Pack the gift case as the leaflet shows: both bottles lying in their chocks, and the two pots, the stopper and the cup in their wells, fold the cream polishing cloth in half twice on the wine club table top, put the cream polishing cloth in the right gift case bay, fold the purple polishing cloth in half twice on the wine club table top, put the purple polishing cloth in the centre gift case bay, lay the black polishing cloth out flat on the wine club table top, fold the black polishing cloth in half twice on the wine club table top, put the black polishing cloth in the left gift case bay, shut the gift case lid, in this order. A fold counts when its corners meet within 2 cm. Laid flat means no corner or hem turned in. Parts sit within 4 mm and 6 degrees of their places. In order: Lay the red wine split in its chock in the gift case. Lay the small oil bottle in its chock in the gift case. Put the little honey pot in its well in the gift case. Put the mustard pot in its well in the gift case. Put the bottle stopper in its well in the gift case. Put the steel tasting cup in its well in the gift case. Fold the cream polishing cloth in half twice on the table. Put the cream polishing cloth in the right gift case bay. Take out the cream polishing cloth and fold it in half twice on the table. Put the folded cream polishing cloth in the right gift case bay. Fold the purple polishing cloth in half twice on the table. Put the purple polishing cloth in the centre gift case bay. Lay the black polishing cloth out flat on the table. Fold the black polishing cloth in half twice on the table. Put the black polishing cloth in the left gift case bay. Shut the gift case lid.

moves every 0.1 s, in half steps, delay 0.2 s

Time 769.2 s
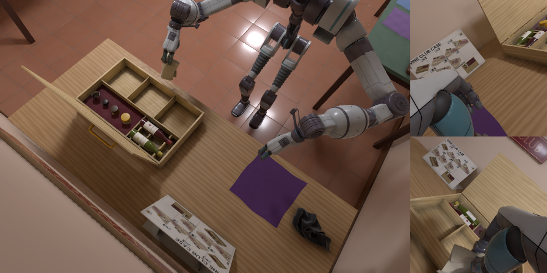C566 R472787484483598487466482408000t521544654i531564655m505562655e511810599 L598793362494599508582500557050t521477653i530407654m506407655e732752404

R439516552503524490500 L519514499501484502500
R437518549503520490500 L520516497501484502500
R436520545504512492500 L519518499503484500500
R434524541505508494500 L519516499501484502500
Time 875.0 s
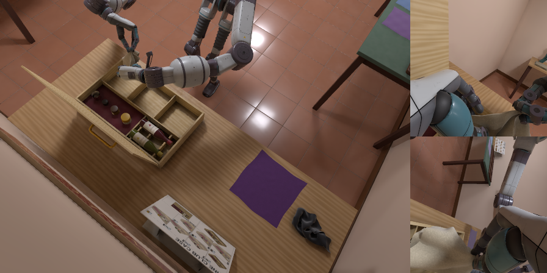C566 R425770485519558420597499523000t519549653i530566656m506559653e398799609 L425785466486567573597496523026t522464653i530418655m506418654e561764476

Lt499500500i500501500m500501500
Lt500497499i500503499
Lt500503501i500499501m500500501
Lt500499500i500502500m500503500
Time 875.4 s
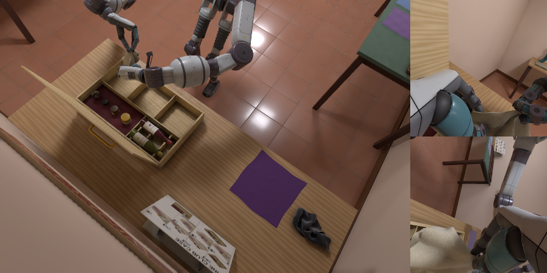C566 R425770485519558420597499523000t519549653i530566656m506559653e398799609 L425785466486567573597496523019t522461653i530422654m506421654e561764476

Lt500498501i500503501m500505500
Li500505500m500505500
Lt500497500i500505500m500505500
Lt500496500i500505500m500504500
Lt500496499i500503499m500502499
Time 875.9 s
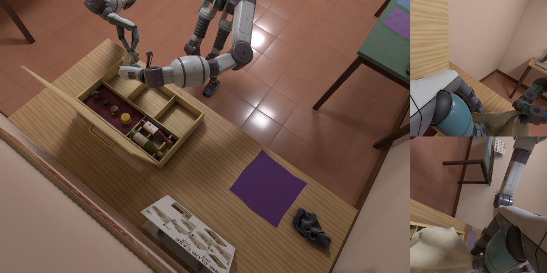C566 R425770485519558420597499523000t519549653i530566656m506559653e398799609 L425785466486567573597496523013t522459653i530426655m506426655e561764476

Lt500491498i500505498m500502499
Lt501488496i500507497m500504498
hold
hold
